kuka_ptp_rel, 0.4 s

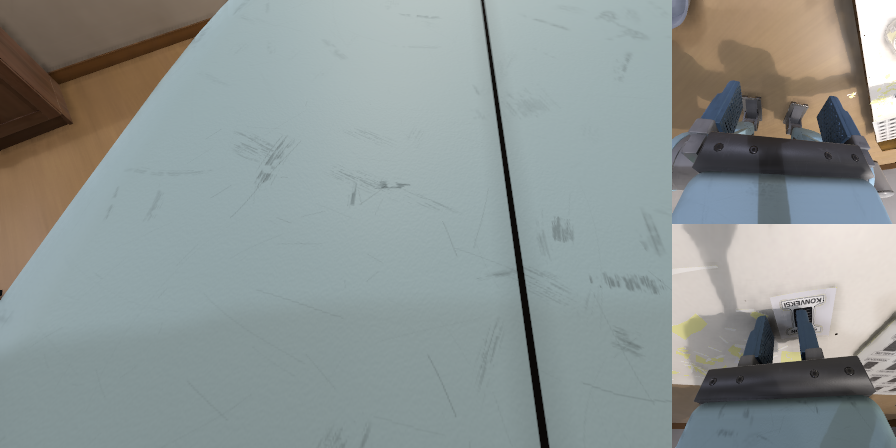R joints 11 39 -31 26 73 -40 -11, 326 -712 117, 1 -1 -100, -44 -90 0, 31. L joints 27 13 -58 102 30 -104 62, 440 23 463, 0 0 -100, 0 -100 0, 94. Torso joints 4. Camera 78 -62 1054, 8 -45 -89, -99 -17 0

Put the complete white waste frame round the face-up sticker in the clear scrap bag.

R: PTP_REL {A1 1.63, A2 -1.42, A3 0.51, A4 -3.78, A5 0.68, A6 0.44, A7 -2.99}
